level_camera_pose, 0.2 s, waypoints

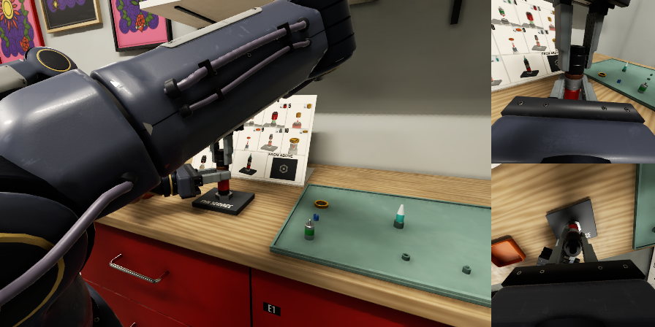R -64 165 604, 0 100 0, 79 0 -62, 31. L -62 205 606, 92 0 39, 39 0 -92, 29. Base. Camera 288, -1 29 96, 100 3 0
R484541401500600500579500438031 L484551401592500539539500408029 B500500500

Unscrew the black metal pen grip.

R484541401500600500594500466000 L484551401592501539539500408000
